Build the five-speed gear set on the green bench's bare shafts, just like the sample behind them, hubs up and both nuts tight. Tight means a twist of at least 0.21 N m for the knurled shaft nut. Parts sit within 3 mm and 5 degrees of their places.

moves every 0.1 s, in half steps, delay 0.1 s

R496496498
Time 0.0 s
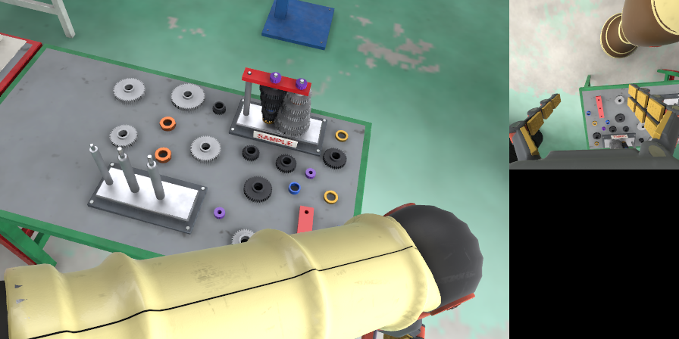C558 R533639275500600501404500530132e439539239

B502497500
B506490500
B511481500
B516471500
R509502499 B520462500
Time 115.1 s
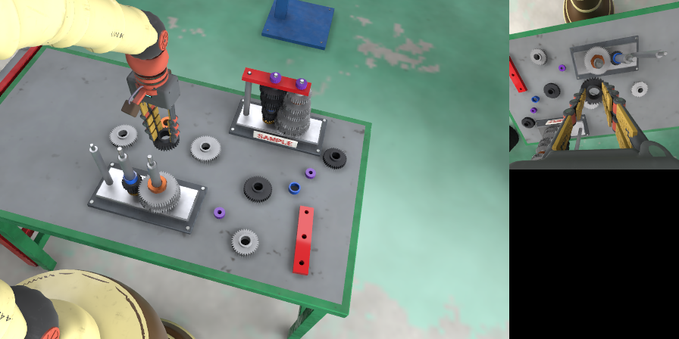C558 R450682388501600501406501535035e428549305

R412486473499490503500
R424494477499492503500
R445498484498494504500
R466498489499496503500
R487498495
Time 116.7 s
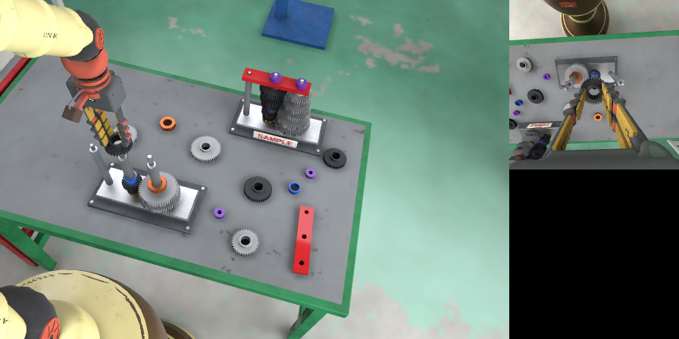C558 R429680382500600500404500527035e422547299

R501514497500498500500
R501530497
R501544497500500500500
R501556494
R501562494
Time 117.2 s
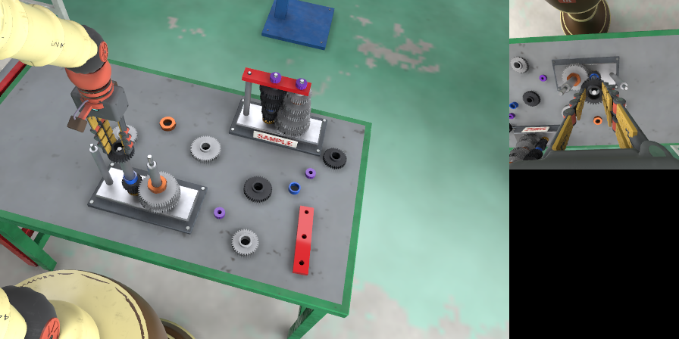C558 R429690383500600500404500527035e423549304

R501570494
R501574497
R501570497
R501558497
R502534496
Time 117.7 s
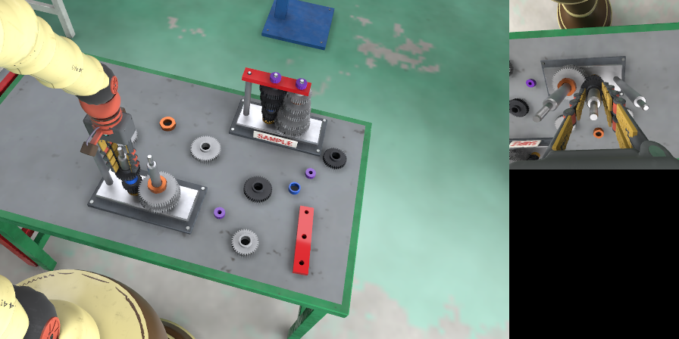C558 R429710382500600500404500527035e424557317

R502516496500500500514
R502504496
hold
R501496497
hold
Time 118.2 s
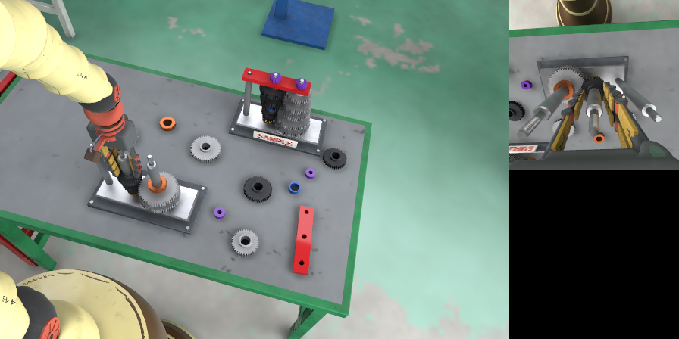C558 R429714382500600500404500527048e424560321

hold
hold
hold
R501486497
R502472496
R502452496
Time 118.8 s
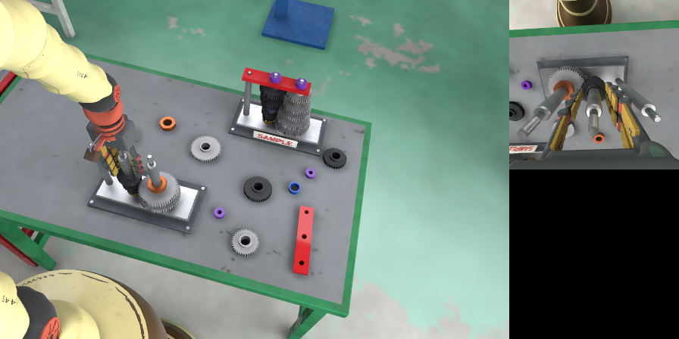C558 R429714382500600500404500527049e424560321

R503434498
R504412502
R509402506
R518404512
R527418522500502500500
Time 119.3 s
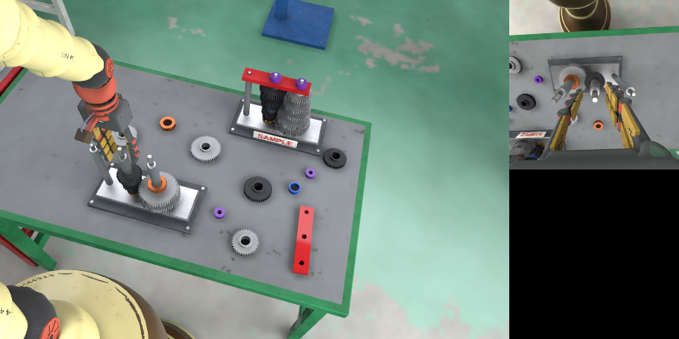C558 R430692383500600500404500527049e423550306

R539450532
R549484539500502500500
R555522545498504501500
R558550550500504500500
R560568549
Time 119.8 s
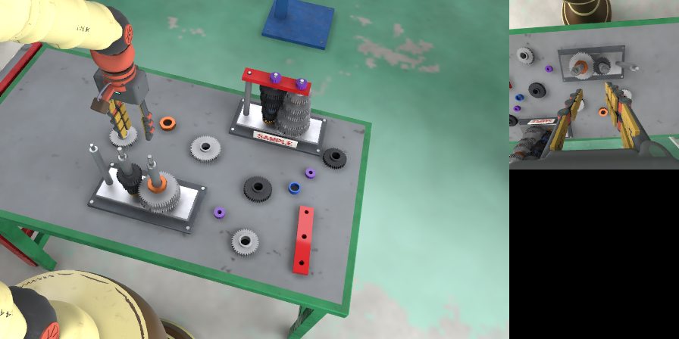C558 R440685392499600500404499529049e427551311

R560574546502502499500
R558576545502504499500
R558578545
R559580547502502499500
R559580547503504498500
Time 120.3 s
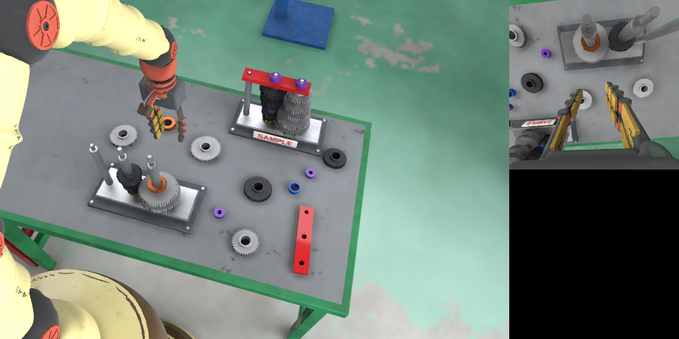C558 R457706406499600499405500531049e437565332

R559578547503504498500
R555572545
R548562538502502499500
R539552529
R528534520503502498500
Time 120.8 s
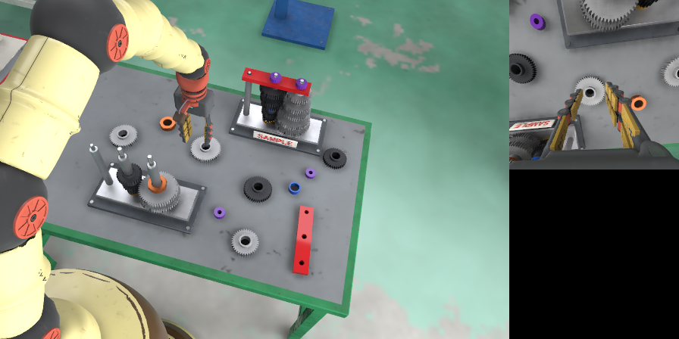C558 R472727419499600499406500534049e447584348

R518518512
R508506504
hold
hold
hold
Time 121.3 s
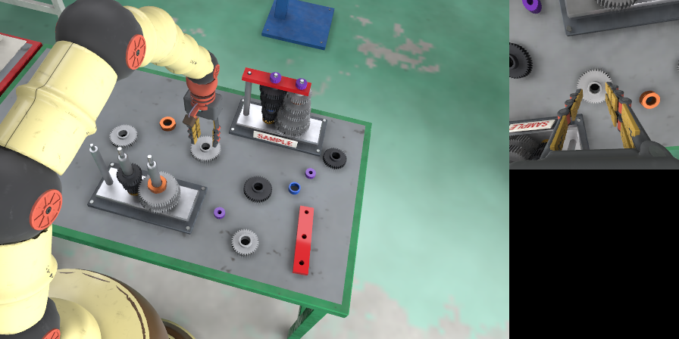C558 R476732422500600500406500535049e450589352

R500504500
R500514500
R500526500
R500532500
R499526498
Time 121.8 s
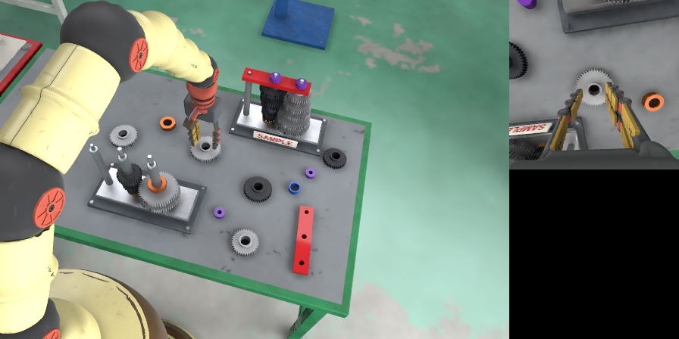C558 R476738423500600500406500535049e451593354

R499516496
R501504497
hold
hold
R501498497501500502476
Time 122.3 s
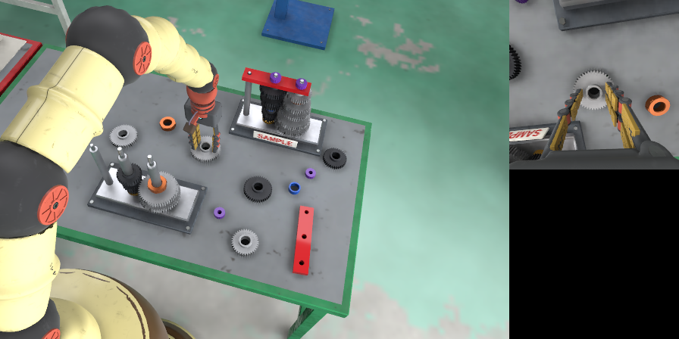C558 R476741423500600500406500535049e451594355

hold
hold
hold
hold
hold
